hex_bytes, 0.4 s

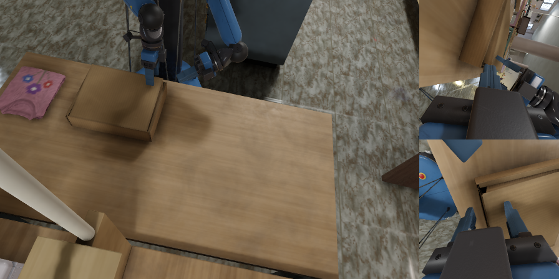R -129 810 710, -4 98 -21, -16 -22 -96, 56. L -26 800 703, -88 35 -32, -32 -94 -12, 0. Base. Camera 901, 8 87 49, 100 -10 0

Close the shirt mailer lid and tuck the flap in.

8027D986185A80581C695800800800800800800F37800800800
